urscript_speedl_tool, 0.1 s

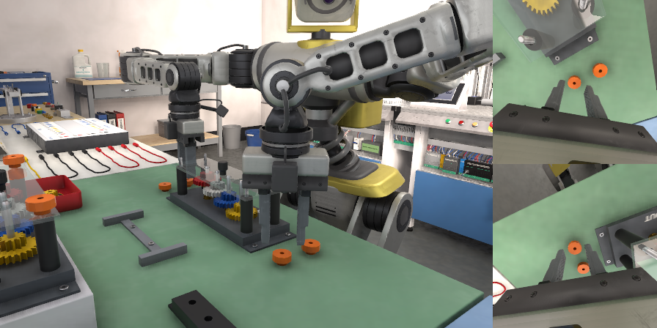R -136 247 870, 0 100 0, 46 0 -89, 38. L 51 240 514, 0 100 1, 99 1 -10, 38. Base. Camera 285, 0 26 97, 100 0 0

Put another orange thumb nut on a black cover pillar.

speedl(in_tool([0.000, 0.000, 0.000, 0.00, 0.00, 0.00]), a=5) # right
rq_move(167) # right
speedl(in_tool([-0.003, -0.001, 0.005, 0.00, 0.00, 0.00]), a=5) # left
rq_move(167) # left
set_base([0.000, 0.000, 0.00])
